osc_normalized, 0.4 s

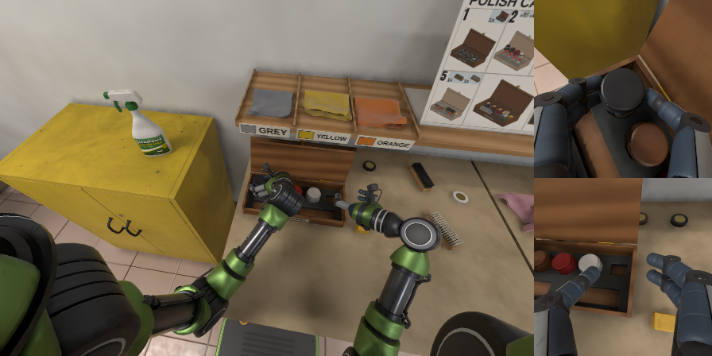R 502 -205 944, 81 14 -58, 17 -99 0, 58, tips 0 -38 145, 12 37 147, -12 37 147. L 561 102 873, 41 62 -67, 84 -55 0, 47, tips 0 32 145, 12 -32 146, -12 -32 147. Base. Camera 105 10 1531, 59 9 -80, 14 -99 0

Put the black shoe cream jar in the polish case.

[0.000, 0.000, 0.000, 0.000, 0.000, 0.000, 0.08, 0.000, 0.000, 0.000, 0.000, 0.000, 0.000, 0.000, 0.000, 0.000, 0.007, 0.003, -0.060, 0.000, 0.000, 0.000, 0.48, 0.000, 0.000, 0.000, 0.000, 0.000, 0.000, 0.000, 0.000, 0.000, 0.000, 0.000, 0.000]
